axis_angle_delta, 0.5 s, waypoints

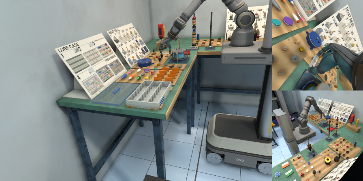R 528 162 887, 0 -17 -98, 100 0 1, 29, tips 13 9 105, 13 64 105, 5 38 52. Base. Camera 167 1428 1223, 40 -82 -42, -91 -39 -11

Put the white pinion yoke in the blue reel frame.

position: -6.0 -9.5 4.2; rotation: -0.31 0.67 0.67 0.9; gripper: 1.4; thumb: 0.1 1.4 -0.2; index: 0.1 -1.3 -0.2; middle: 0.0 0.0 0.0
base: 0.1 -0.1 -0.1
